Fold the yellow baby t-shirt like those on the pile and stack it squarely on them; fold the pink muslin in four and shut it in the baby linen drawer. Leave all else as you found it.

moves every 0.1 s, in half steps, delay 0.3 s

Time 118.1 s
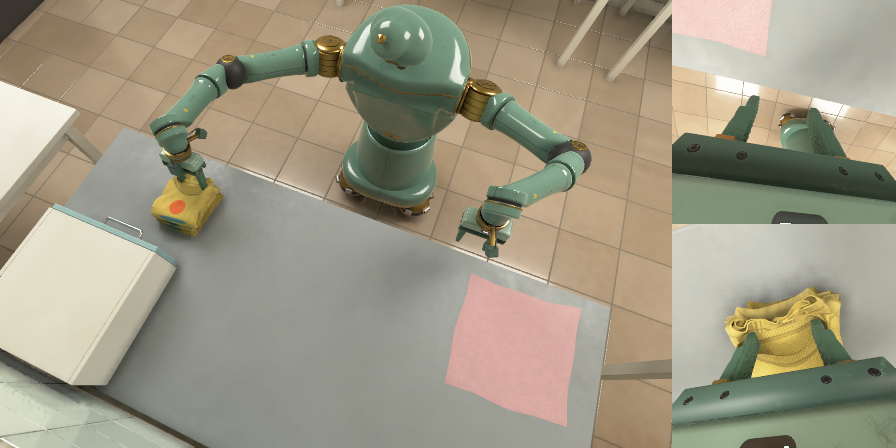C567 R388751392494599486592500461065e421714464 L586738336497600494407500538060e645706379

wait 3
R501498502
R501494504
R502490506
R503486507500500500490
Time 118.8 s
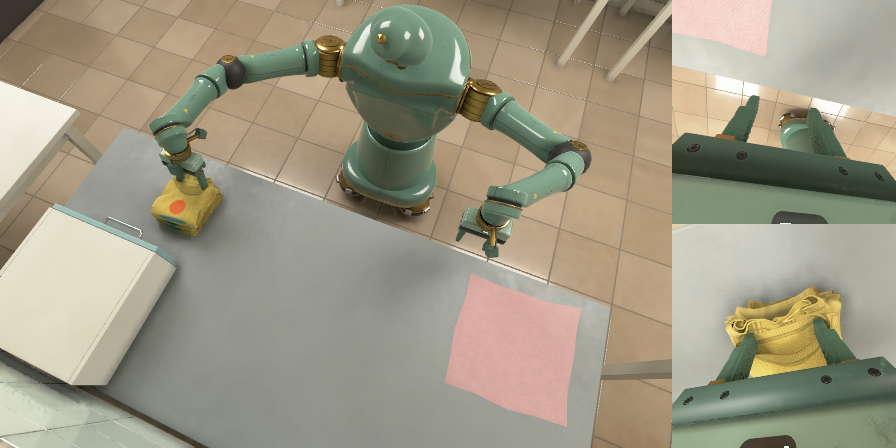C567 R388751392494599486592500461071e421714464 L586738336497600494407500538060e645706379

R504480509500500500490
R504478511500500500495
R505474513
R507472517
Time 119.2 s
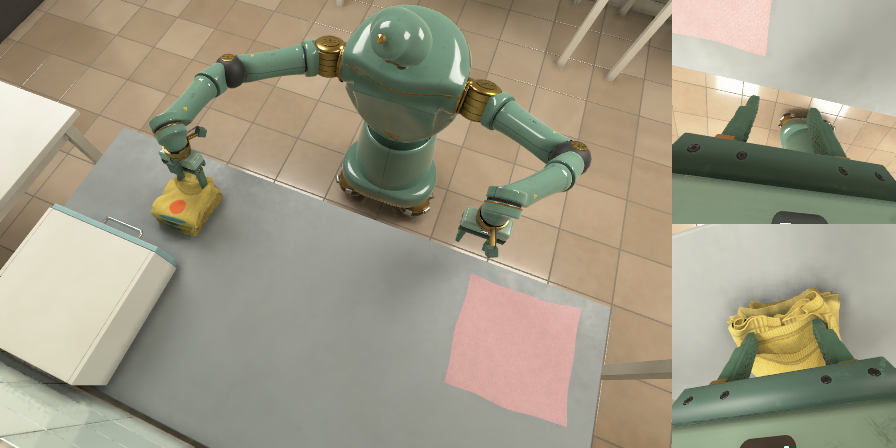C567 R388749393494599486592500461061e420713465 L586738336497600494407500538060e645706379

R509470516
R510468515500500500497
R510466513
R509468512
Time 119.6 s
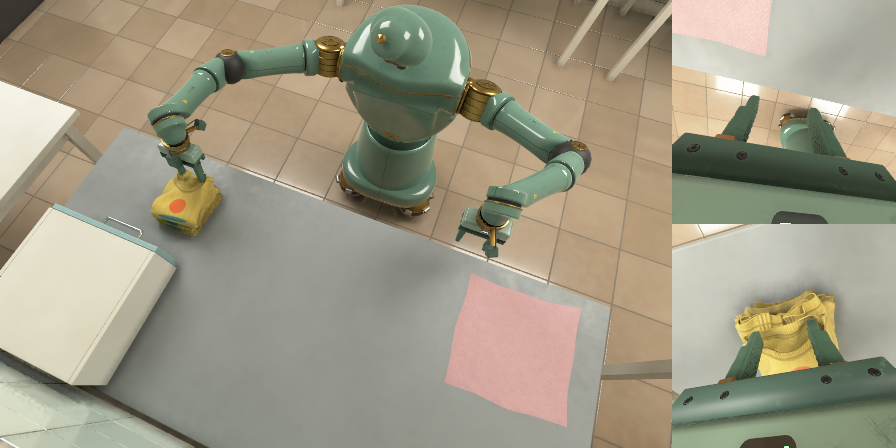C567 R389744396494599485592500461056e420711467 L586738336497600494407500538060e645706379

R509468512
R508472510500500500497
R508476510
R505480507
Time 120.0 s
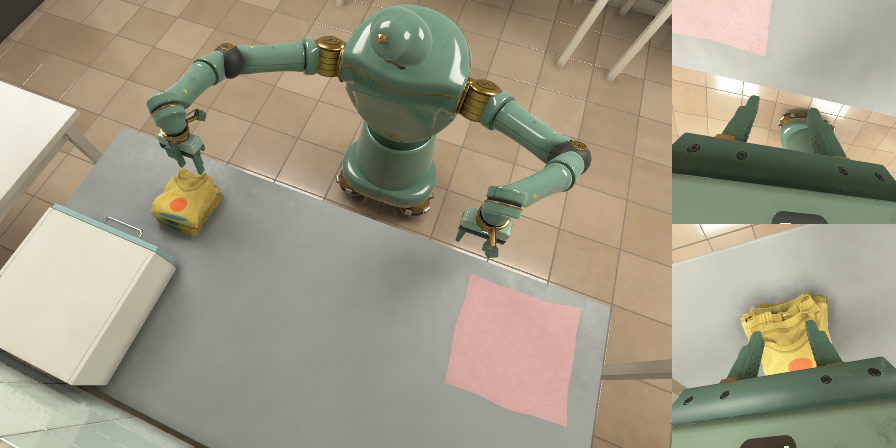C567 R391737398494599485592499460053e420708469 L586738336497600494407500538060e645706379

R504488505
hold
hold
R500498500
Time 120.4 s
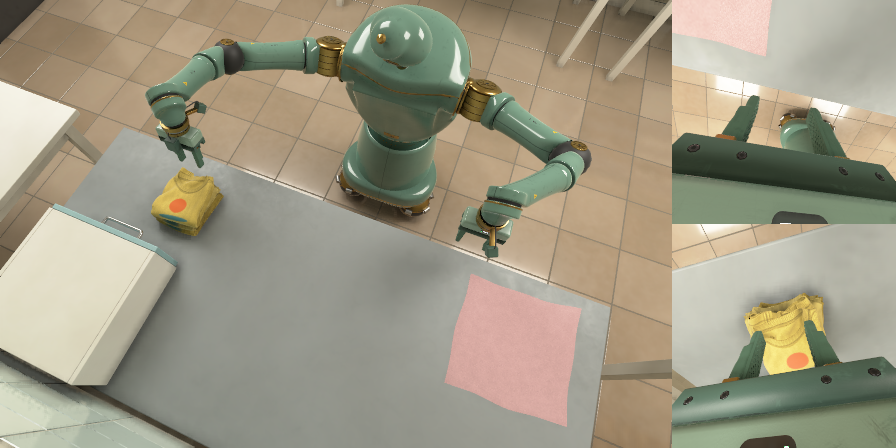C567 R393732400494599485592499460050e420705470 L586738336497600494407500538060e645706379

hold
R503498501500500500503 L500498500500500500503
R508498499502504499500 L494498500500506500500
R515498494502510499495 L488498503500510500494
R523498489499516498500 L484500502499514498500
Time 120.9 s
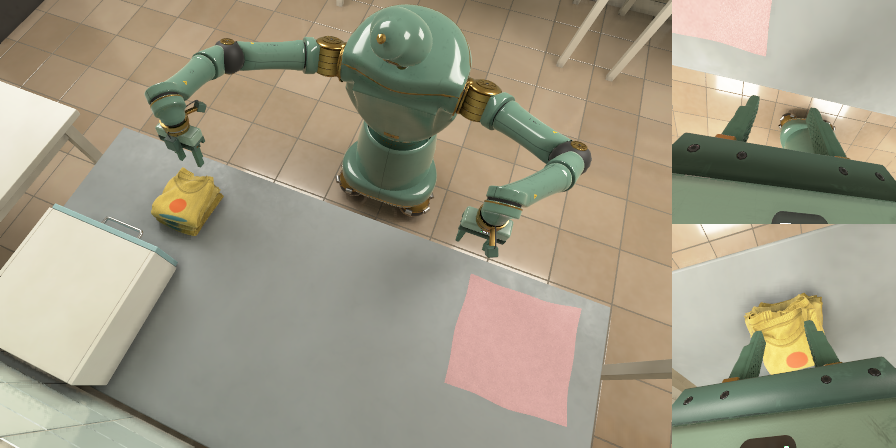C567 R393732400494599485592499460052e421705470 L586738336497600494407500538062e645706379

R529500486499518498493 L481500501497518499500
R533500485501520497500 L477498501497520499500
R536500483500524496500 L475498501500522500496
R540498482500526496500 L473500502500524500500
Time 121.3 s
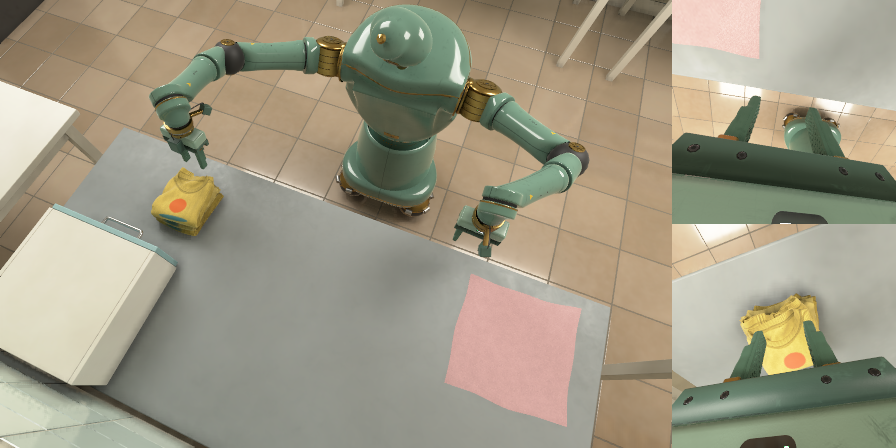C567 R397732398494599486588499453046e421705469 L583738336498600494411501546057e643706378

R542498481500526496495 L471500503499526498497
R548498479500530496500 L468500502499528498500
R548500479500532494500 L466500501499530498500
R551500477500532494500 L466500501499530498500
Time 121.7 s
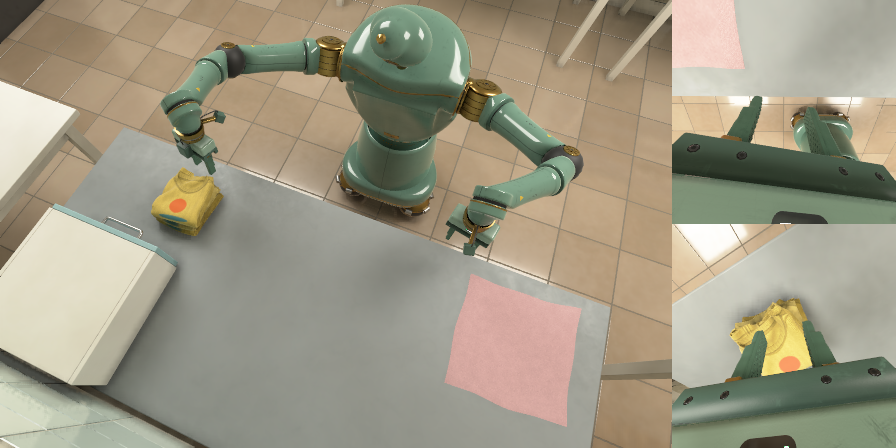C567 R404732394494599488578497438041e422705466 L577738337497600494420502560050e639706376

R553498477502532495495 L464498501497532499495
R557498475502534495500 L462498502497532499500
R559500474500536494500 L462500502499534498497
R559500474500534494500 L460500503499534498500
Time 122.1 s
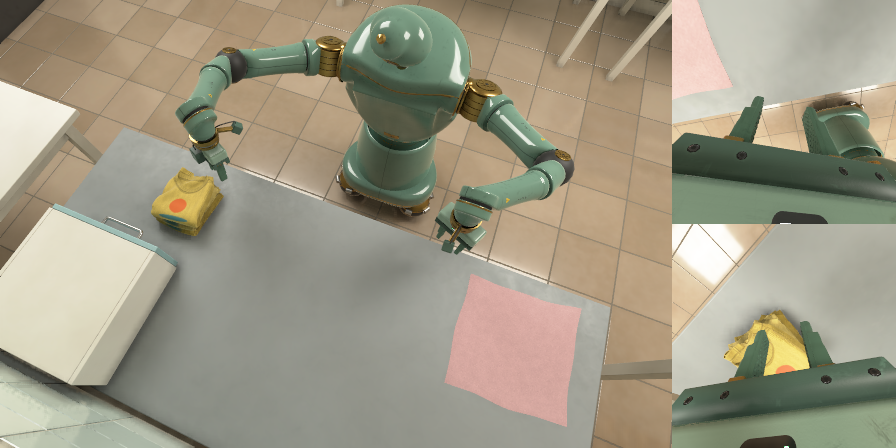C567 R415732389495599489561494421036e423705462 L570739337498600494435503576045e633707373

R558500473500532496497 L460500503499534498497
R560500472500532496500 L461498500497534499500
R561502474500532496500 L460500501497536499497
R561504474499532498500 L460500503499534498500
